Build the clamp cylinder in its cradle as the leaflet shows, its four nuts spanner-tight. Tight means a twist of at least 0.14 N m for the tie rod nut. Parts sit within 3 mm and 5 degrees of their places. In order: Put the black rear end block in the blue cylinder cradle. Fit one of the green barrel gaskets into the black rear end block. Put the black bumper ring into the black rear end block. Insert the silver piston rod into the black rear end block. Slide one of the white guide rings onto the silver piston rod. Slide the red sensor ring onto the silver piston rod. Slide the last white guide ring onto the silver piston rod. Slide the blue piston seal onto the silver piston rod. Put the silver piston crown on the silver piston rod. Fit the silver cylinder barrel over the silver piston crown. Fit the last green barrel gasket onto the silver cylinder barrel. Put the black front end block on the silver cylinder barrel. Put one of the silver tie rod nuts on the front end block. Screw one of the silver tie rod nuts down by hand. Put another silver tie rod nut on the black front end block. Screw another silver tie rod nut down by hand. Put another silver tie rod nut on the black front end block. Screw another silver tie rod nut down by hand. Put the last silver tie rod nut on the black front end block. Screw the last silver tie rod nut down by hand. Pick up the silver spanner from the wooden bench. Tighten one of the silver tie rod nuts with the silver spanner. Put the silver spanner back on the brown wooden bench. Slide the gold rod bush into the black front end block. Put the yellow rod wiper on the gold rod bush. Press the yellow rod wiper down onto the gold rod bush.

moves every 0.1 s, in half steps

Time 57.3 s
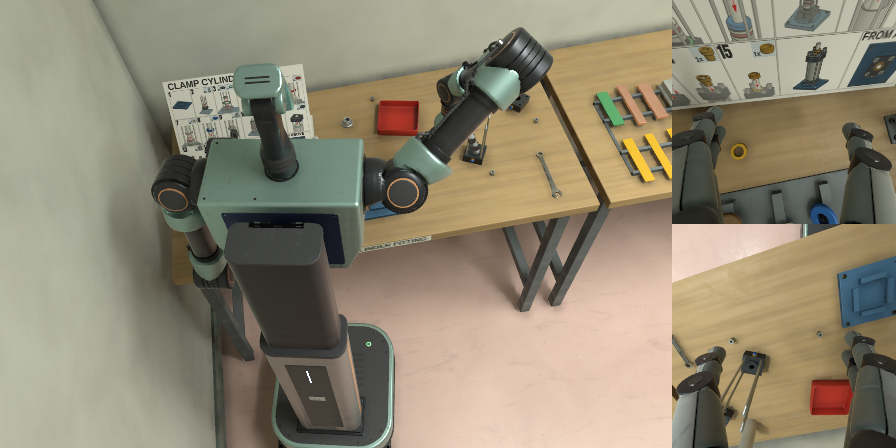C556 R547819514500600499400500503126t500425646i512574647m488574647e566701468 L398846532505588547600498494126t500575645i512426647m488426647e390826432

R499498498 L499498498
R499494498 L499496498
R499486496e499486503 L499486498e498488501
R497472497e499472503 L497472499e498472501
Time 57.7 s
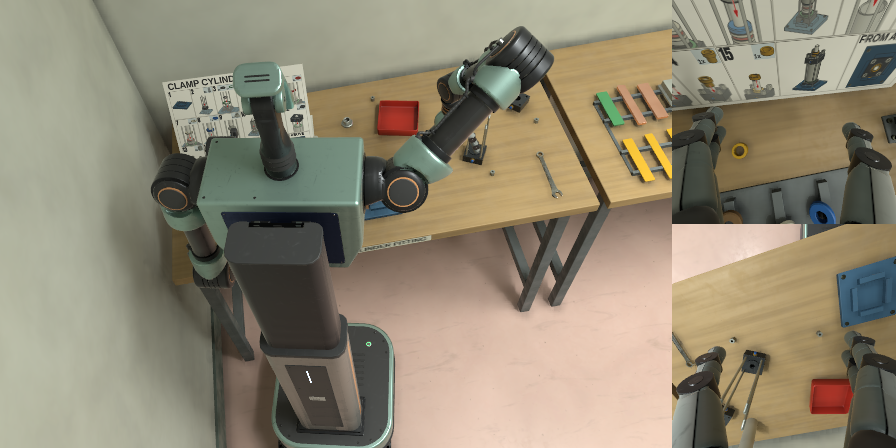C556 R547817514500600499400500503126t500425646i512574647m488574647e566700467 L398844532505588547600498494126t500575645i512426647m488426647e390825432

R497460497e497460503 L497460499e498460501
R499450496e497454499 L499452496e501458502
R499442498e500452494 L499442498e500458506
R499446498e501454496 L499448498e500458506
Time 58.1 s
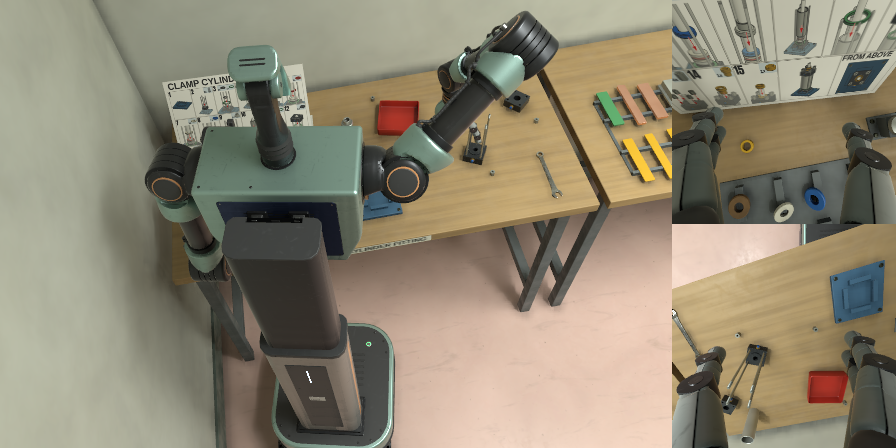C556 R547807514500600499400500503126t500425646i512574647m488574647e566691467 L398833532505588547600498494126t500575645i512426647m488426647e390817432

R499452498e498456501 L499454498e499458503
R499458496e497458503 L499458498e500458500
R499456498e499458503 L497456499e501458502
R499458498e498458505 L497458499e500458500
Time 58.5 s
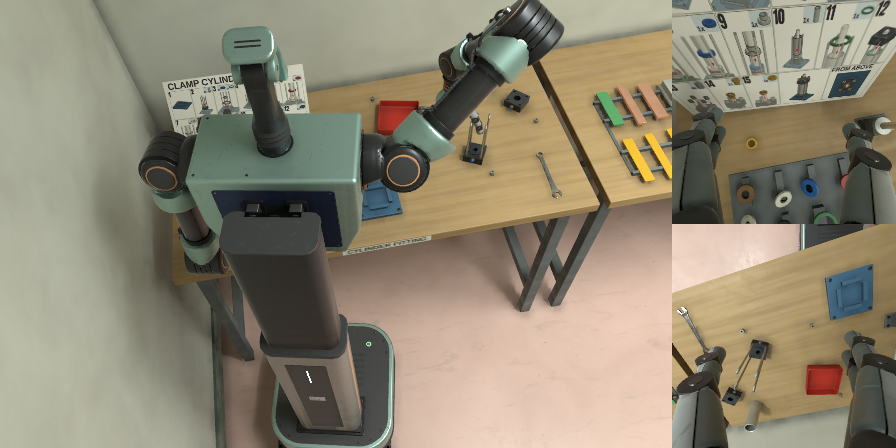C556 R547798514500600499400500503126t500425646i512574647m488574647e566682466 L398824532505588546600498494126t500575645i512426647m488426647e390808432

R499458498e498458505 L497458499e500456500
R497454497e499456503 L499456498e501456502
R497456497e498456501 L499456498e501458502
R499454496e498456501 L499454498e501458502
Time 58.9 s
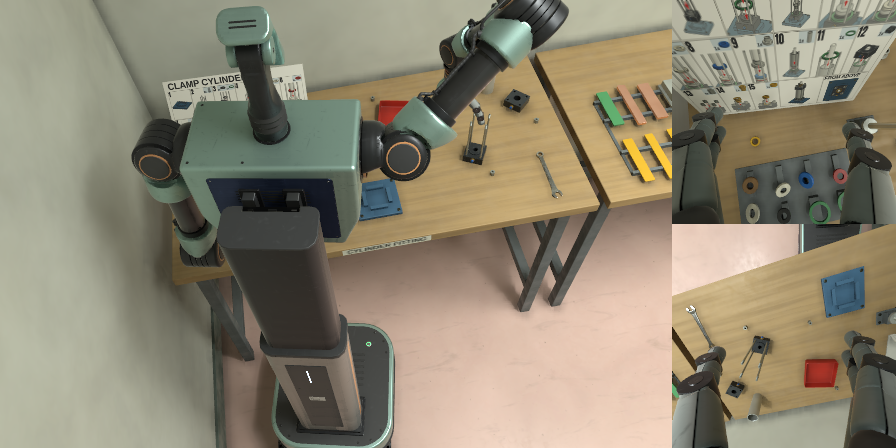C556 R547789514500600499400500503126t500425646i512574647m488574647e566672466 L398815532505588546600498494126t500575645i512426647m488426647e390799432

R499458496e499458503 L497458499e498458501
R499458498e499458503 L497458499e498458501
R499458498e498458505 L499460496e500458500
R499464498e497460510 L499464498e501456496
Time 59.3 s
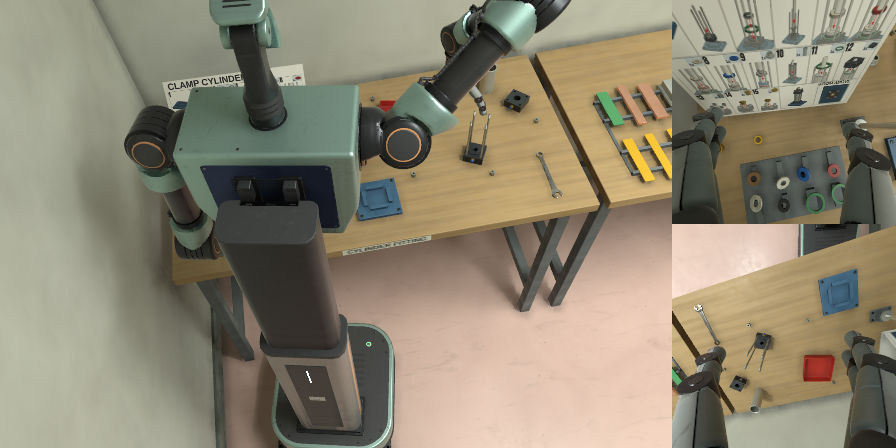C556 R547780514500600499400500503126t500425646i512574647m488574647e566664466 L398807532505588547600498494126t500575645i512426647m488426647e390789432

R497478497e496470512 L499478498e501466496
hold
hold
R499496498
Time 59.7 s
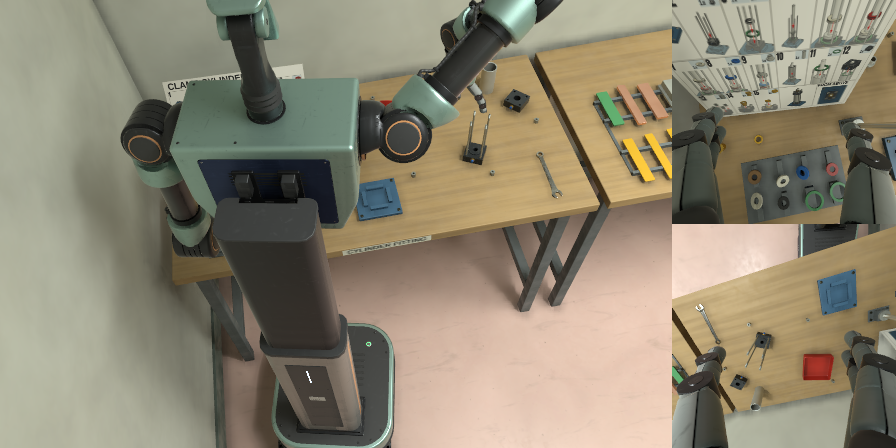C556 R547779514500600499400500503126t500425646i512574647m488574647e565660468 L398805532505588546600498494126t500575645i512426647m488426647e390785432

hold
R499496496
hold
R499498498500502500500
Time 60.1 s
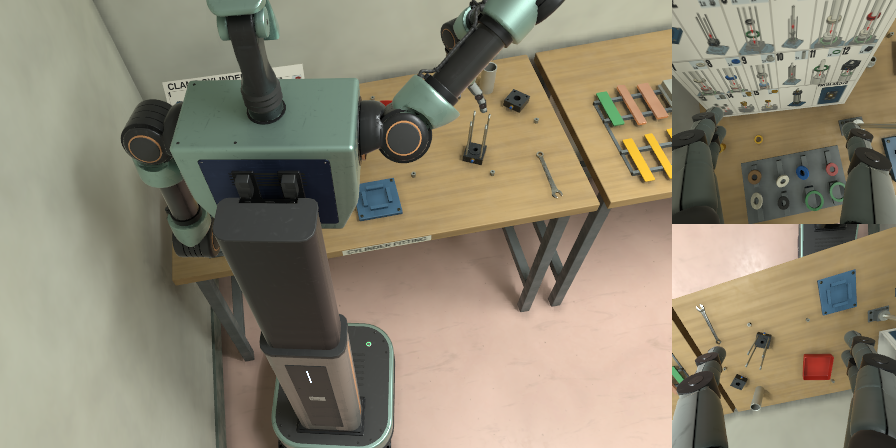C556 R547778514500600499400500504126t500425646i512574647m488574647e566660468 L398805532505588547600498494126t500575645i512426647m488426647e390785432

R501498502501504502500
R504496505503510503500
R507496508505516507500
R511496513503520509500
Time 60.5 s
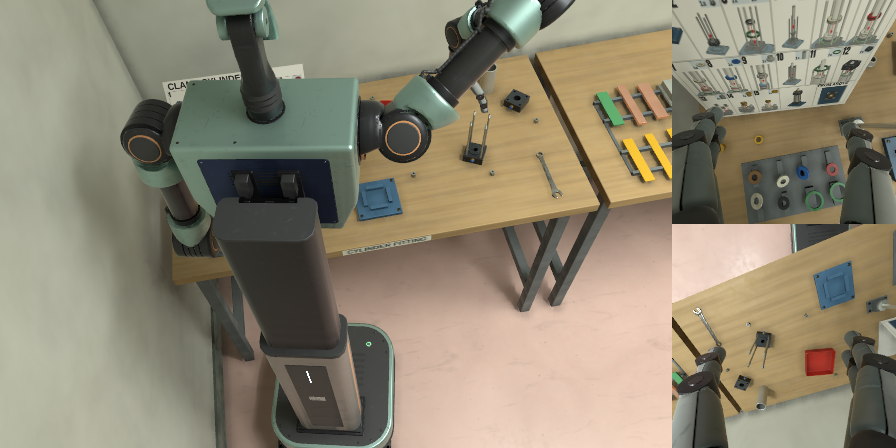C556 R547778516497600501401497510126t500425646i512574647m488574647e568662466 L398805532505588546600498494126t500575645i512426647m488426647e390785432

R516496516504524511500
R519498517505530513500
R522498520505534515500
R524498521506538517500
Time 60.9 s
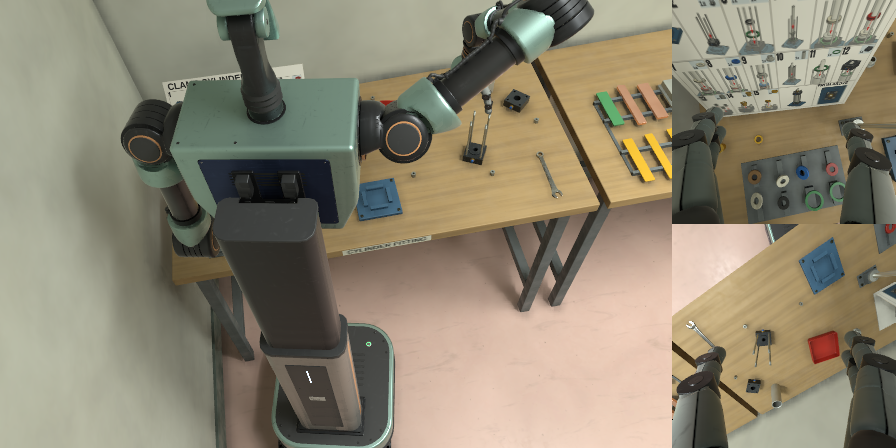C556 R552778520487599506407485533126t500425646i512574647m488574647e574667461 L398805532505588546600498494126t500575645i512426647m488426647e390785432

R528498520505542520500
R533502520504546524500
R536504519503550527500
R540506518504552528500
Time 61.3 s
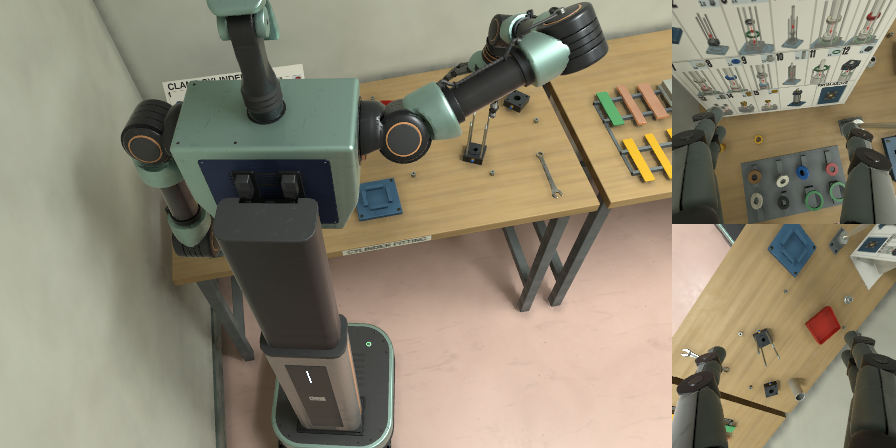C556 R559779525473595516428469562126t500425646i512574647m488574647e582677453 L398805532505588546600498494126t500575645i512426647m488426647e390785432

R543508515502554531500
R546512511501556534500
R549516506501558538500 L497498497
R549522500499556540500
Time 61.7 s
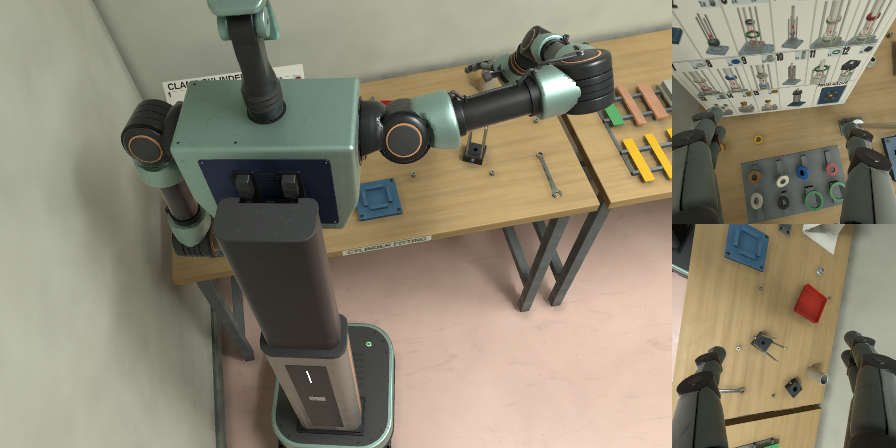C556 R568783528458585531469455583126t500425646i512574647m488574647e588692443 L398805532505588547600498494126t500575645i512426647m488426647e390785432

R547528496497556541500
R548534492496558544500e507584453
R547538488497558546500e501594449
R543542485499554545500e494592451
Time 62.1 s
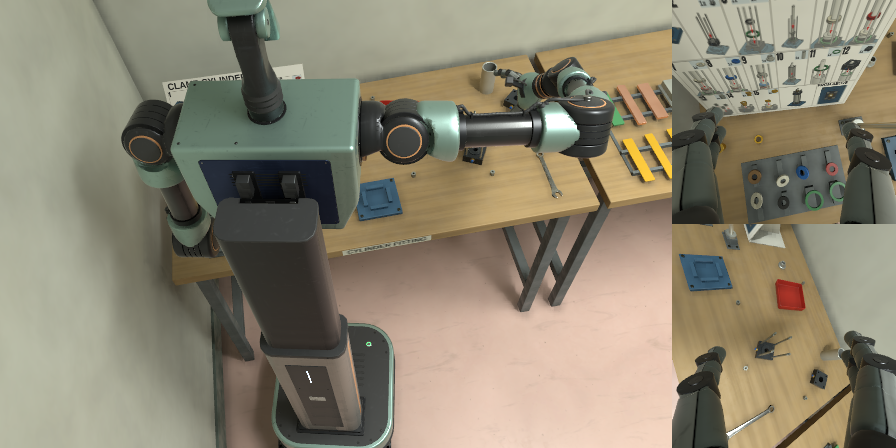C556 R579790527449571549520455587126t500425646i512574647m488574647e589710433 L398805532505588546600498494126t500575645i512426647m488426647e390785432

R542546481499552545500e487590456
R540546482502548542500e482590462
R535546484504542537500
R530546488507534532500
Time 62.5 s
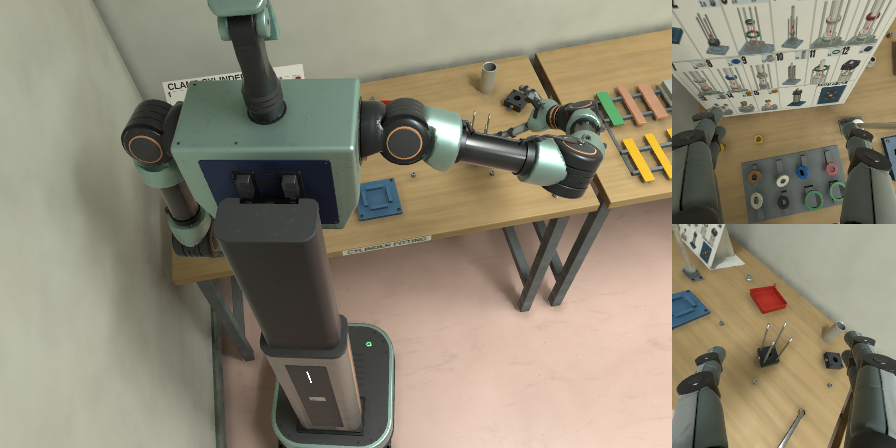C556 R586798525449556565556464575126t500425646i512574647m488574647e586728425 L398805532505588547600498494126t500575645i512426647m488426647e390785432

R522548490508530529500
R512550492507528527500
R504552492507524525500
R494552496507522525500
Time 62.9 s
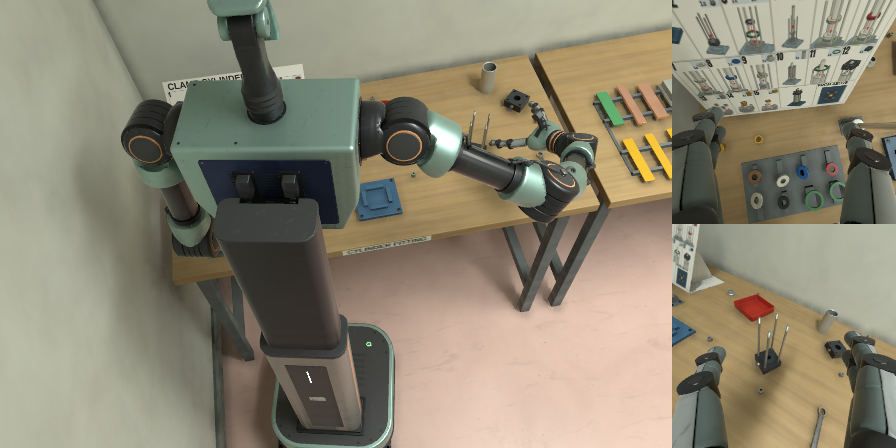C556 R590809524453542577576474560126t500425646i512574647m488574647e578745423 L398805532505588546600498494126t500575645i512426647m488426647e390785432

R487552498506520523500
R480546498505516521500
R475542500505514520500
R473540501504512518500
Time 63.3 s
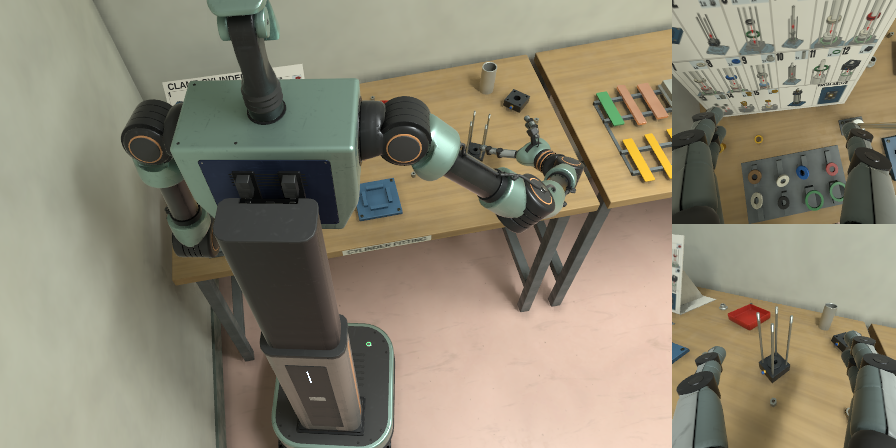C556 R587819524457531585586486549126t500425646i512574647m488574647e570757425 L398805532505588547600498494126t500575645i512426647m488426647e390785432

R473534501503510516500
R473528501503508514500
R475522502502506512500
R480516503501504508500
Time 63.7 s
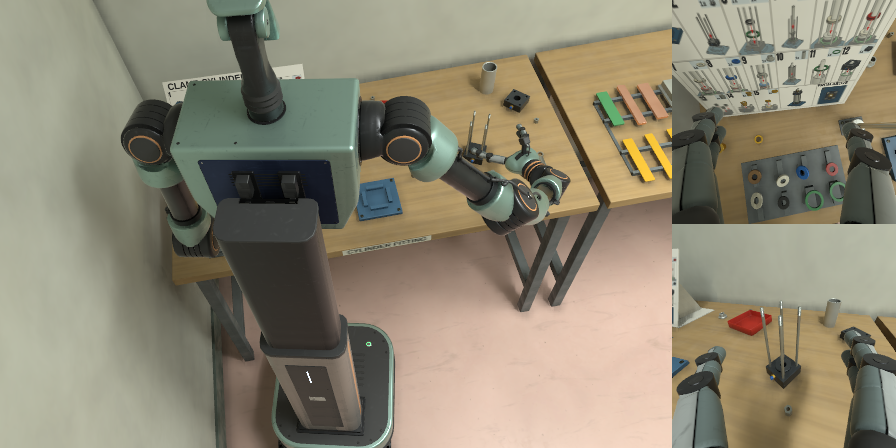C556 R581826525459524588590495543126t500425646i512574647m488574647e564764427 L398805532505588546600498494126t500575645i512426647m488426647e390785432

R487510500500504506500
R491504499
hold
hold
R499498496
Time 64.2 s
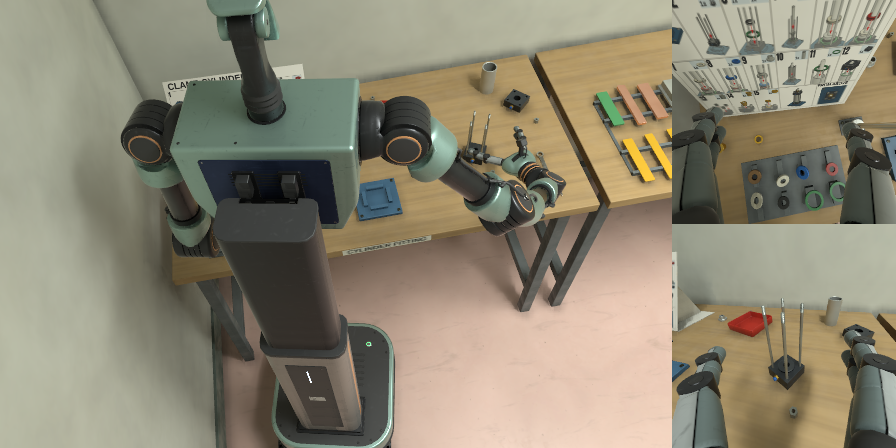C556 R580828526460524589591497542126t500425646i512574647m488574647e563765428 L398805532505588546600498494126t500575645i512426647m488426647e390785432

hold
hold
R496494495
hold
hold
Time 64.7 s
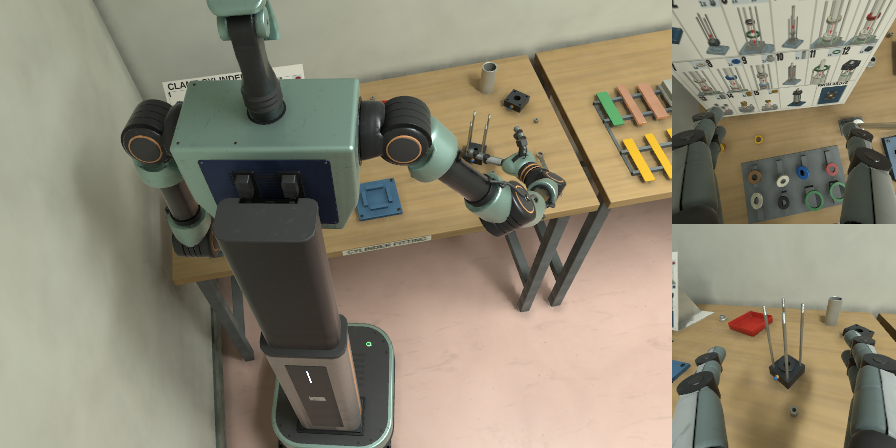C556 R580827525460524589591497542126t500425646i512574647m488574647e563765427 L398805532505588547600498494126t500575645i512426647m488426647e390785432

hold
hold
R495498504t500505500i500495500m500495500
R493500511t500509500i500491500m500491500
R490502518t500512500i500489500m500489500
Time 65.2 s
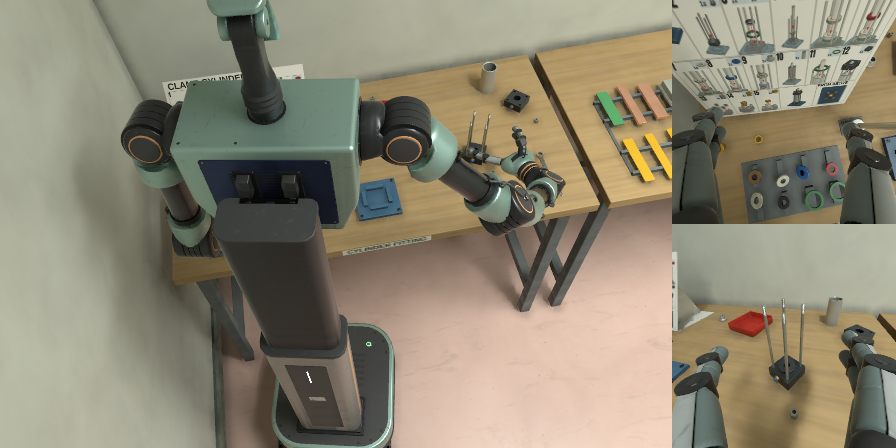C556 R580828526460524589591497542122t500430646i512569647m488569647e562765428 L398805532505588546600498494126t500575645i512426647m488426647e390785432

R485502524t500510500i500489500m500489500
R480502533t500508500i500489500m500489500
R479500537t500506500i500489500m500489500
R478500540t500505500i500491500m500491500
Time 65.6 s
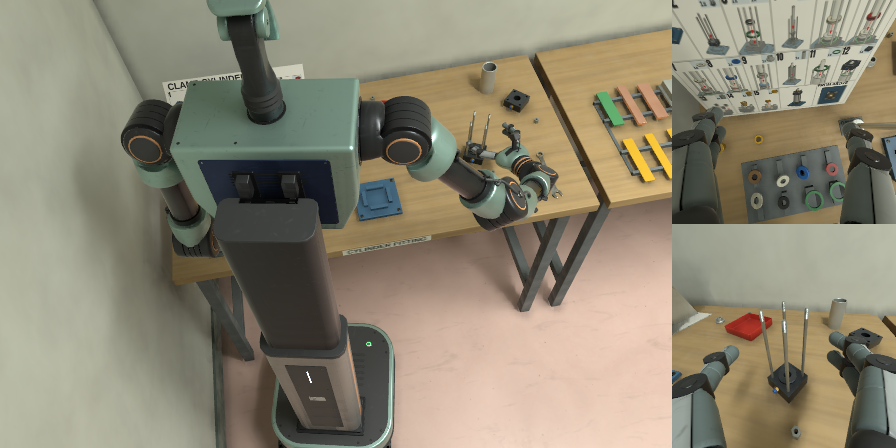C556 R576828533460523589591497542097t500441646i512555647m488555647e560768433 L398805532505588546600498494126t500575645i512426647m488426647e390785432

R480502539t500506500i500496500m500496500
R482502534t500507500i500497500m500497500
R484502527t500501500i500497500m500497500
R490502518t500513500i500486499m500486499
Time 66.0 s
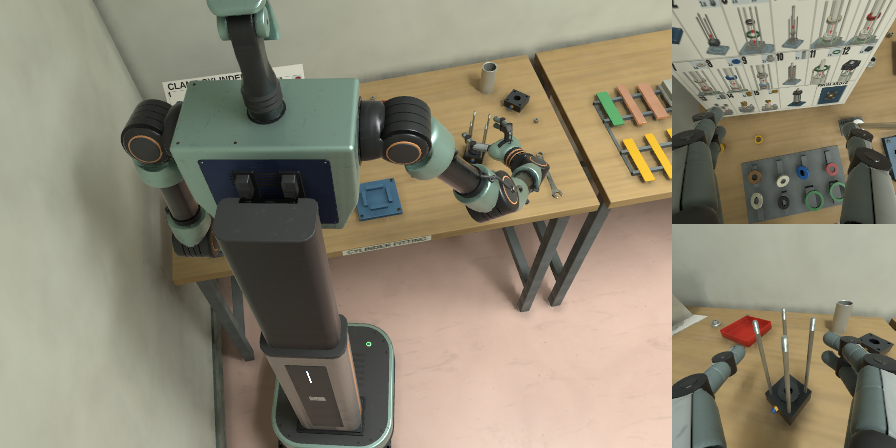C556 R573829540460523589591497542087t500447646i512551647m488551647e557769439 L398805532505588546600498494126t500575645i512426647m488426647e390785432

R492500513t500502500i500499500m500499500
R494498506t500511500i500493500m500493500
Rt500497499i500506500m500506500
hold
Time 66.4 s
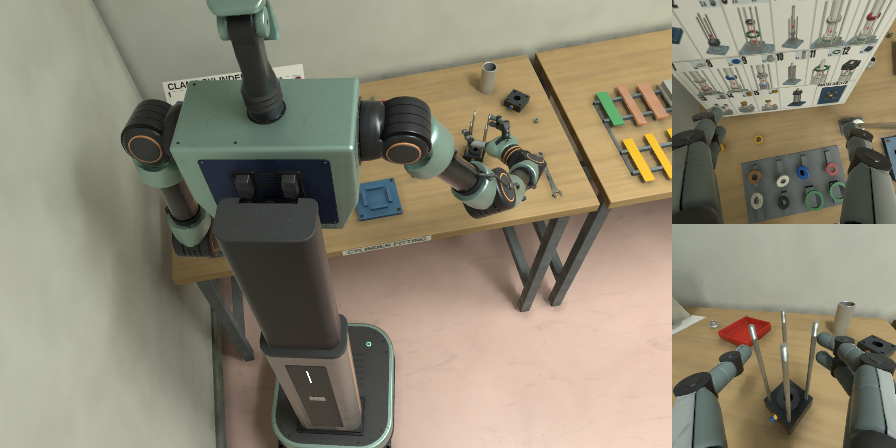C556 R572830543460523589591497542072t500455646i512544647m488544647e556770441 L398805532505588547600498494126t500575645i512426647m488426647e390785432

hold
Rt500503500i500497500m500497500
R501496497t500509500i500493500m500493500
Rt500504500i500497500m500497500
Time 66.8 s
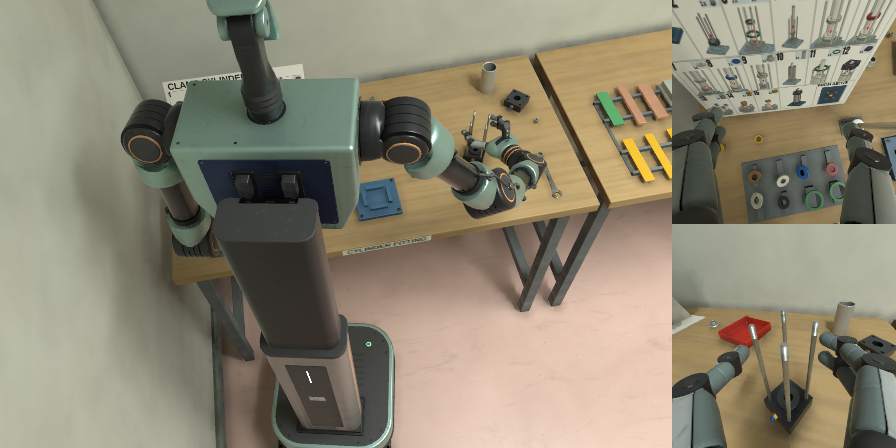C556 R572830543460524589591497542074t500454646i512545647m488545647e556770441 L398805532505588546600498494126t500575645i512426647m488426647e390785432

Rt500510500i500491500m500491500
Rt500508499
Rt500523496i500482498m500482498
Rt500536489i500473494m500473494
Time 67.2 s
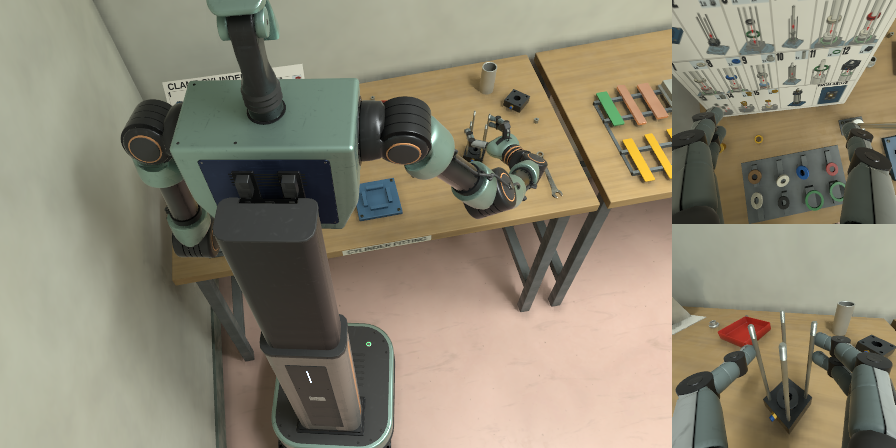C556 R572830543460524589591497542061t500461645i512539647m488539647e556770441 L398805532505588547600498494126t500575645i512426647m488426647e390785432

Rt500538487i500470493m500471493
Rt500540485i500467491m500468492
R497498499502500499500t500483505i500508502m500509503
Rt500466510i500520505m500520505
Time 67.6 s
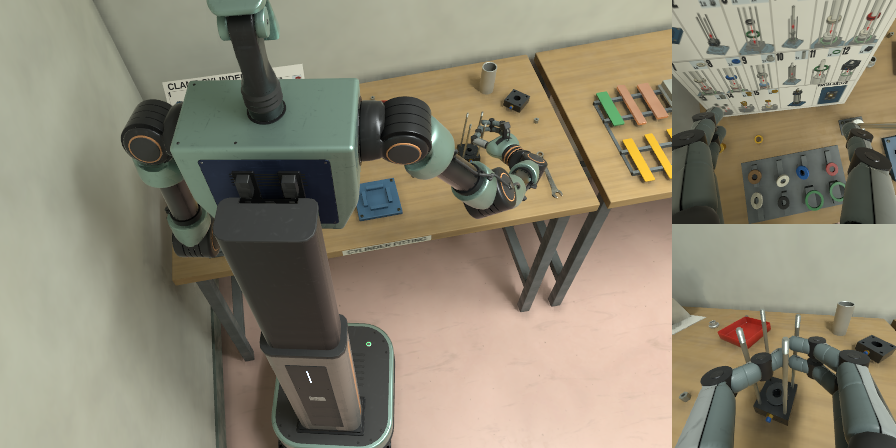C556 R572830543460523589591497542000t500496634i512512640m488511640e556770441 L398805532505588546600498494126t500575645i512426647m488426647e390785432

R497496499500500500500t500459510m500521505
Rt500485502i500509501
Ri500503500
Rt500504500
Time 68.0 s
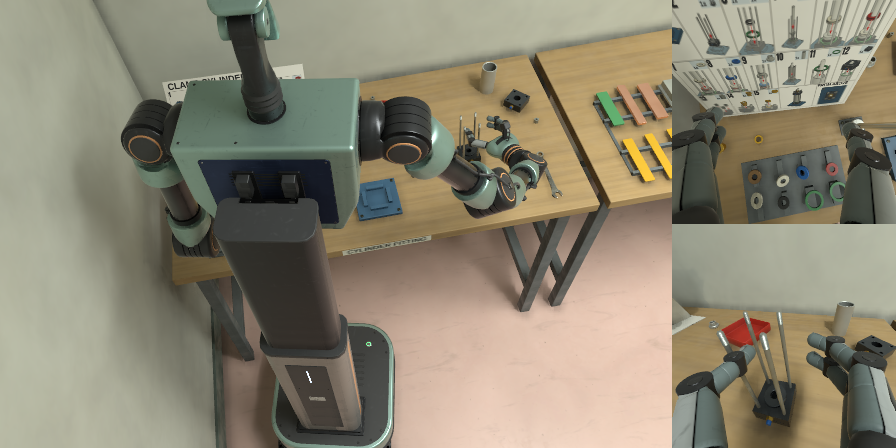C556 R572830543460523589591497542056t500460646i512534646m488533646e556770441 L398805532505588547600498494126t500575645i512426647m488426647e390785432

Rt500503500
Rt500503500
hold
hold
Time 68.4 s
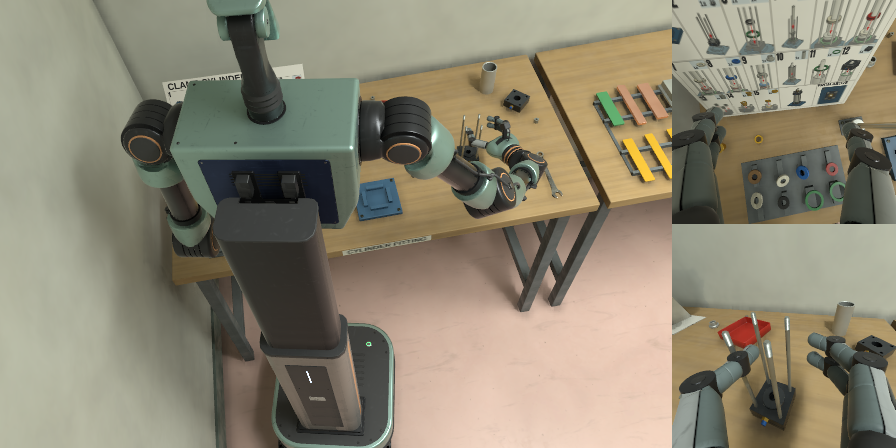C556 R572830543460523589591497542053t500464646i512534646m488533646e556770441 L398805532505588546600498494126t500575645i512426647m488426647e390785432

R499492496t500501500
R499488496
R499484496
R497480499
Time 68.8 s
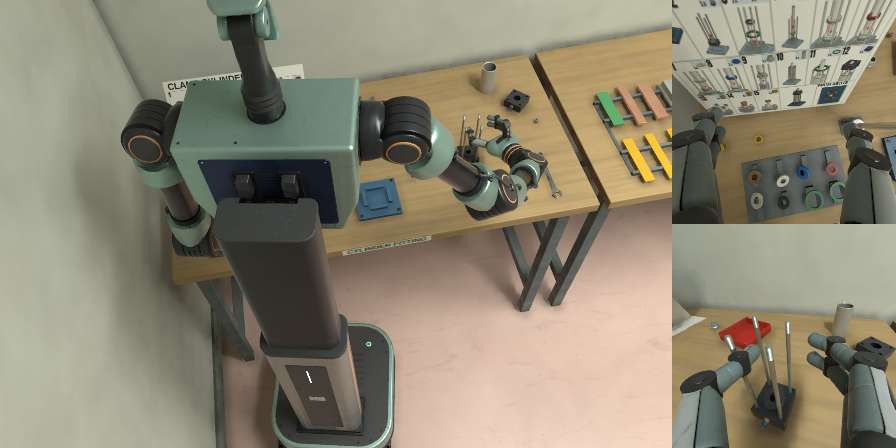C556 R572828543460523589591497542052t500465646i512534646m488533646e557769439 L398805532505588546600498494126t500575645i512426647m488426647e390785432

R497476499
R497474499
R497474499
R495478498
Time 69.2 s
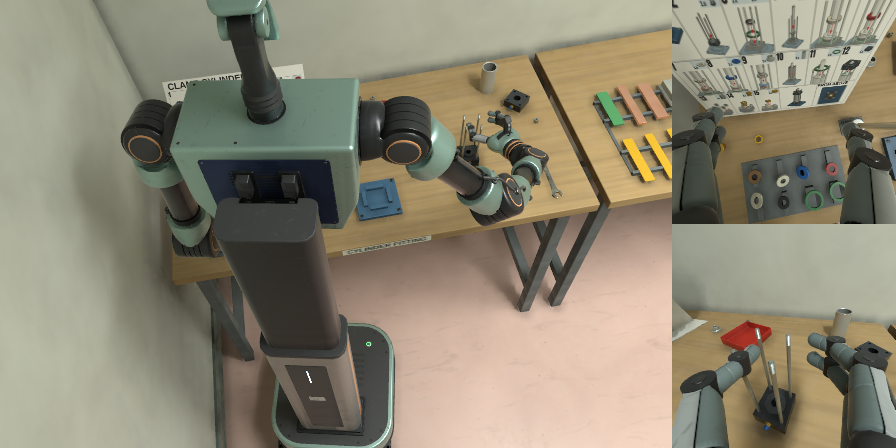C556 R572823543460523589591497542052t500465646i512534646m488533646e559768435 L398805532505588546600498494126t500575645i512426647m488426647e390785432

R497484499
R499488498
hold
R497496499
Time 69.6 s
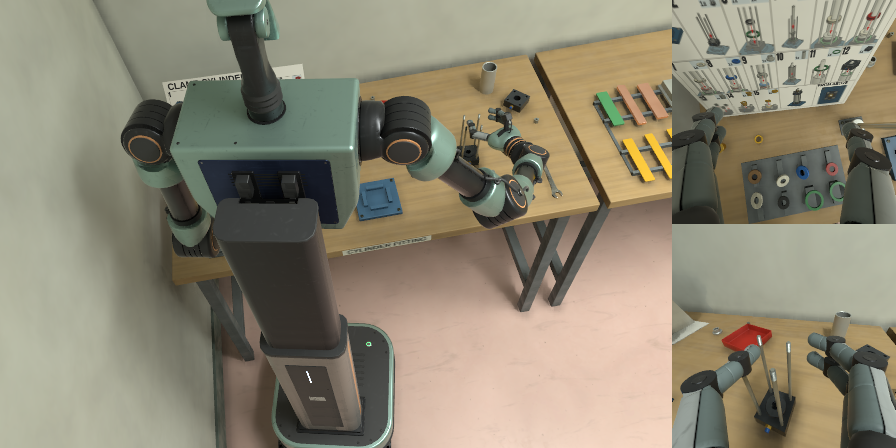C556 R572821543460523589591497542052t500465646i512534646m488533646e560767433 L398805532505588546600498494126t500575645i512426647m488426647e390785432

hold
hold
hold
R497484497
R499470496
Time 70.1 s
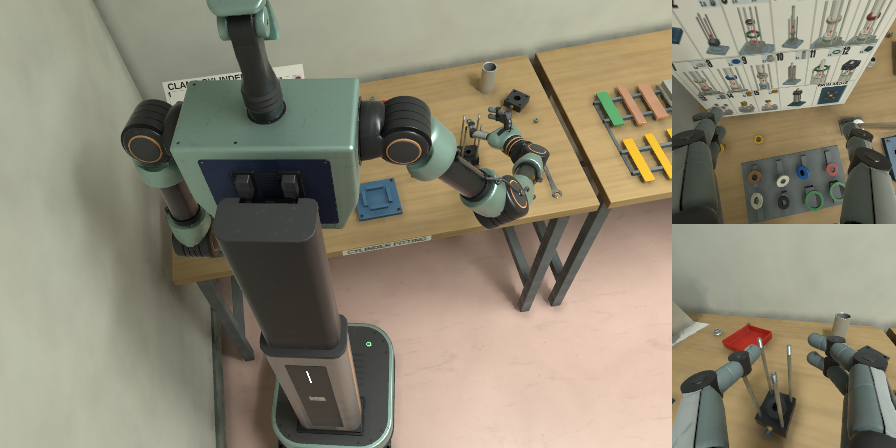C556 R572819543460523589591497542052t500465646i512534646m488533646e561767433 L398805532505588546600498494126t500575645i512426647m488426647e390785432

R499456496501496496500
R496452495501490491500
R488460496500484483500
R480476496502478476500
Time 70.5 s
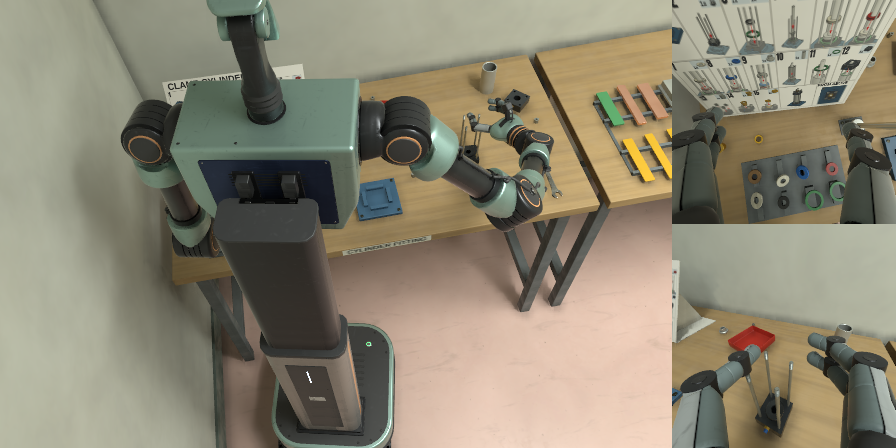C556 R571812542455527585586489549052t500465646i512534646m488533646e566762429 L398805531505588547600498494126t500575645i512426647m488426647e390785432

R477484493503474473500
R476488491503474471500
R475492490505474471500
R477496489505474471500t500499500m500501500
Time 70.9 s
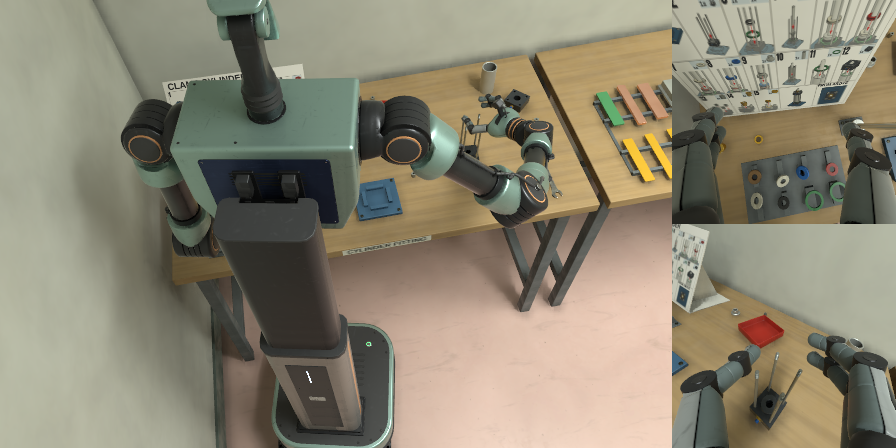C556 R566811540446535577571471564052t500465646i512534646m488533646e568760429 L398805532505588546600498494126t500575645i512426647m488426647e390785432

R479496488505474471500
R481500488507476470500i500501500m500502500
R480504486507476470500t500499500
R480504486507476470500t500498500i500502500m500502500
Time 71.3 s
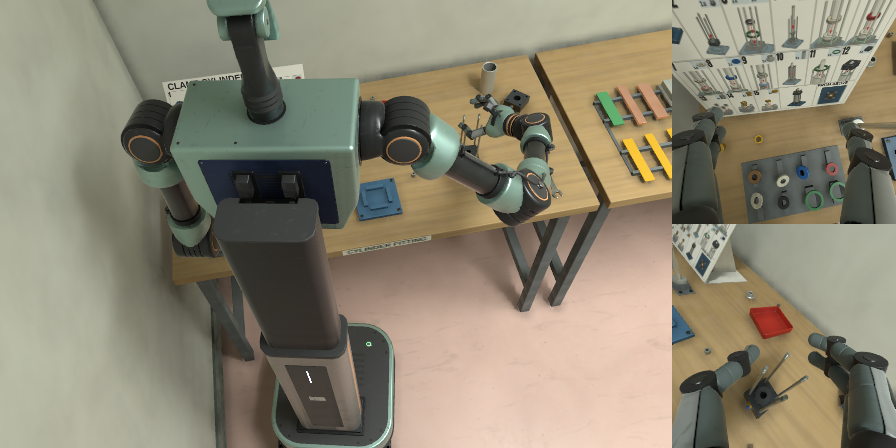C556 R562812538442545568551454573054t500464645i512535646m488535646e569758429 L398805532505588547600498494126t500575645i512426647m488426647e390785432

R481504488507476472500
R483508487509476471500t500498500i500503500m500502500
R485508486509476471500
R487510486509476471500t500498500m500502500
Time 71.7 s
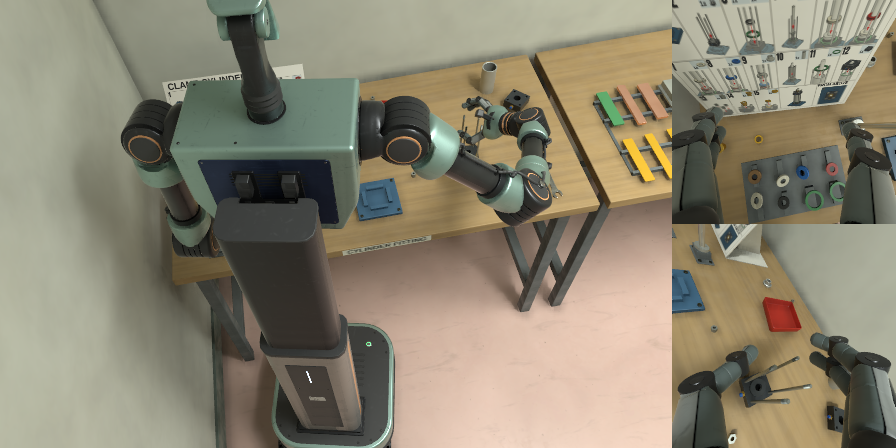C556 R559814536441552562530443577057t500462645i512537646m488536646e570758429 L398805532505588546600498494126t500575645i512426647m488426647e390785432

R487510488509476471500
R488512489511476471500t500498500i500502500m500502500
R490512489511478471500
R490512489511478471500t500498500m500502500
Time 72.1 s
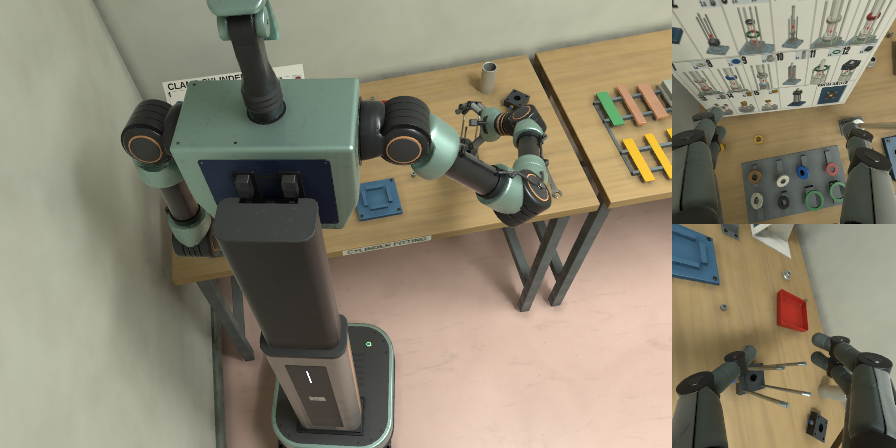C556 R557818533443561555500433574061t500460645i512538646m488538646e569758429 L398805532505588546600498494126t500575645i512426647m488426647e390785432

R492512490512476473500t500499500
R495514491512476473500t500498500i500502500m500502500
R495516491512476473500t500499500
R494518489512476473500t500498500
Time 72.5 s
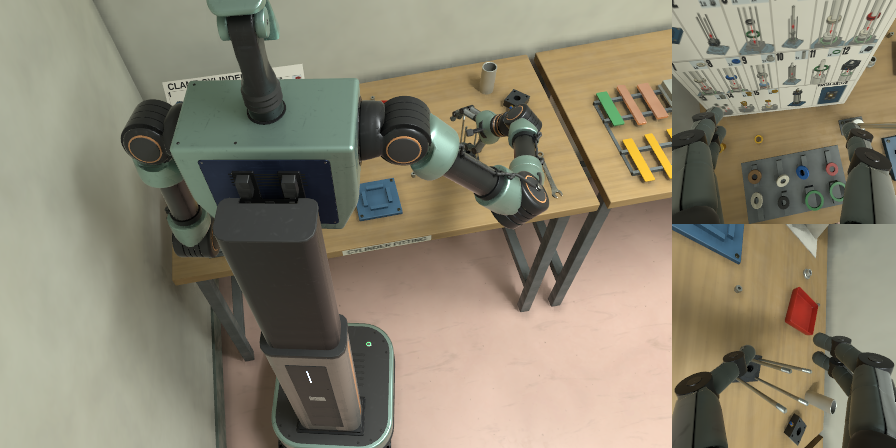C556 R556821531447567551477430567064t500459645i512540646m488540646e568759428 L398805532505588547600498494126t500575645i512426647m488426647e390785432

R494518489511476471500t500499500
R495518491511478471500t500499500i500501500m500502500
R497520492511478471500t500499500
R497522491511476471500t500498500i500502500
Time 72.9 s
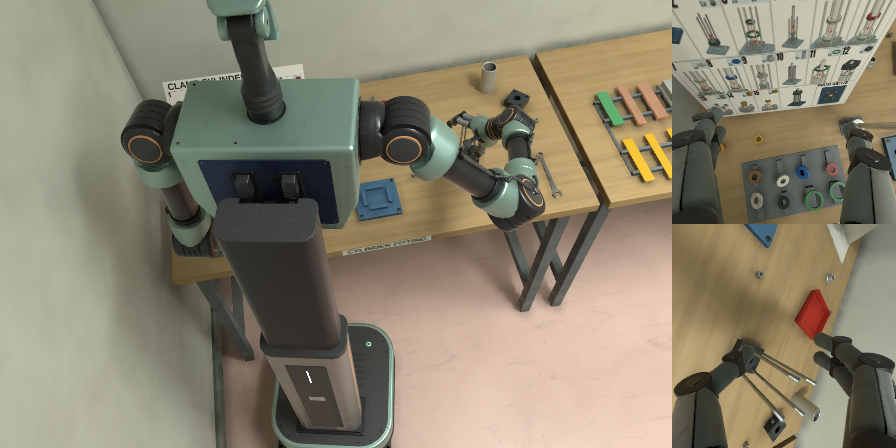C556 R556827529454575548448433554066t500458645i512541646m488541646e567761428 L398805532505588547600498494126t500575645i512426647m488426647e390785432

R499522492509476471500
R501520491510478473500i500502500m500502500
R501520491511478471500t500499500
R504520492511478471500t500499500i500502500
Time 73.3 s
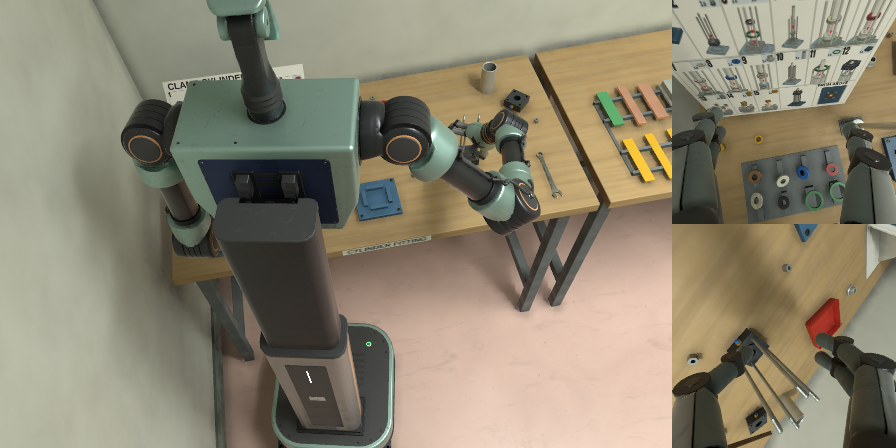C556 R557831528461579547430441540069t500457645i512542646m488542646e565763427 L398805532505588546600498494126t500575645i512426647m488426647e390785432

R506520494508478470500
R507522495508478470500t500498500m500502500
R507524495508478470500
R509524495508478470500t500498500i500502500
